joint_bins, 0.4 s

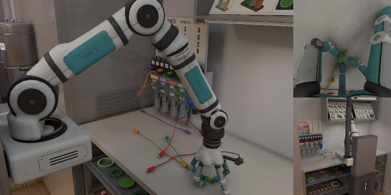R joints 20 50 99 0 32 -168, 566 -182 0, -1 1 -100, -84 54 1, 35, tips 0 -25 133, 110 -35 132, 15 21 133, -15 21 132, -113 -37 129. Torso joints 764. Base. Camera -85 -710 594, 55 77 -32, 81 -58 0

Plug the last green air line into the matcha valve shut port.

127 128 128 128 128 129 56 128 128 128 128 128 128 128 128 128 128 128 128 128 128 128 128 128 128 128
